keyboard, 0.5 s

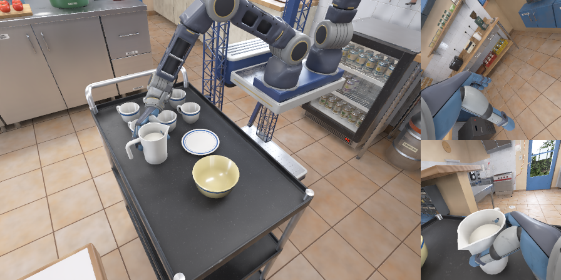R -155 517 542, 46 52 -72, -84 1 -54, 74, tips 12 -5 105, 17 82 106, 3 81 105, -11 78 102. L 656 222 620, 0 100 0, -55 0 84, 81, tips 13 10 103, 18 -89 104, 3 -89 105, -11 -90 102. Camera 1441, 3 68 73, 100 -4 0

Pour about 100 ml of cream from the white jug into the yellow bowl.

R> r18 w1 x19 index 0 -2 -1 middle 0 3 0 ring 0 -3 0
